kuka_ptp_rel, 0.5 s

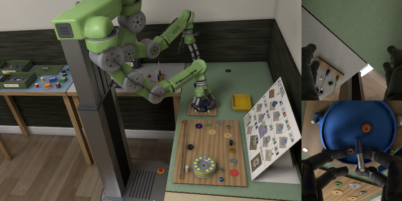R joints -47 28 3 68 124 126 147, 454 128 23, 11 -17 -98, 83 55 0, 15, tips 18 -16 131, 18 15 131, -18 14 130, -18 -14 130. L joints 49 -27 89 52 116 153 -158, 333 485 179, 0 0 -100, 70 -71 0, 126, tips 18 74 147, 18 -74 147, -18 -74 147, -18 74 147. Torso joints 748. Base. Camera 538 -1178 1041, -24 78 -58, 97 21 -12

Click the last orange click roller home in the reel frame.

R: PTP_REL {A1 -0.13, A2 -0.50, A3 0.80, A4 0.78, A5 -1.15, A6 1.77, A7 -1.21}
R: GRIP(2.1)
R: SET_thumb({thumb_x 0.0, thumb_y 5.6, thumb_z -1.0})
R: SET_index({index_x 0.0, index_y -6.3, index_z 0.4})
R: SET_middle({middle_x 0.0, middle_y -5.1, middle_z -0.3})
R: SET_ring({ring_x 0.0, ring_y 4.9, ring_z 0.5})
